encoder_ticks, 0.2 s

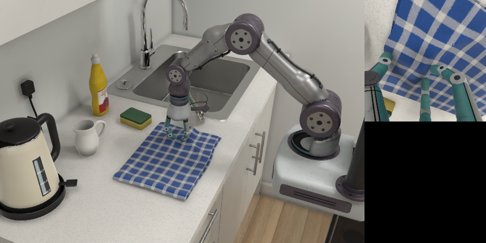R joints -3 44 92 44 -89, 466 25 28, -1 0 -100, -3 100 0, 51, tips 0 -63 123, 14 8 124, -14 8 123. Torso joints 663. Camera 38 1003 781, 33 -77 -55, -92 -40 1
2010,2546,3098,2553,1041,51,0,-63,123,14,8,124,-14,8,123,663

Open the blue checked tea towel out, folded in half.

2011,2547,3109,2537,1040,50,0,-63,123,15,8,124,-14,8,123,663
